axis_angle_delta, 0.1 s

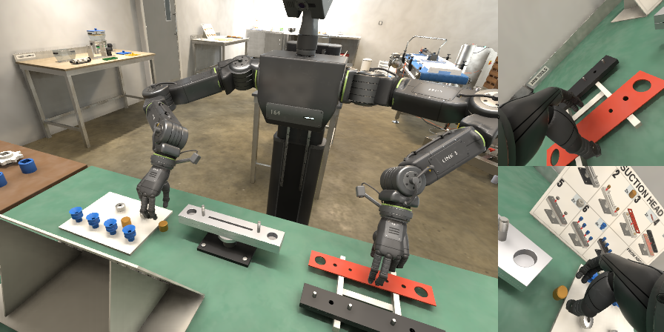R 554 -247 66, 0 -1 -100, 100 -4 0, 38, tips 13 14 104, 20 64 105, 5 64 105, -8 34 55, -18 33 50. L 507 298 50, 0 -1 -100, -100 0 0, 66, tips 13 0 104, 20 -79 105, 5 -79 105, -8 -34 56, -18 -33 50. Base. Camera 1001 158 537, -82 -29 -50, -36 93 5

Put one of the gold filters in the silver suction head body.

right position: 0.1 0.7 -0.3; rotation: 0.61 -0.56 0.56 0.5; gripper: 3.8; thumb: 0.0 0.1 0.0; index: 0.0 0.0 0.0; middle: 0.0 0.0 0.0; ring: 0.0 0.0 0.0; little: 0.0 0.0 0.0
left position: 0.0 0.0 0.0; gripper: 6.6; thumb: 0.0 0.0 0.0; index: 0.0 0.0 0.0; middle: 0.0 -0.1 0.0; ring: 0.0 0.0 -0.1; little: 0.0 0.0 0.0
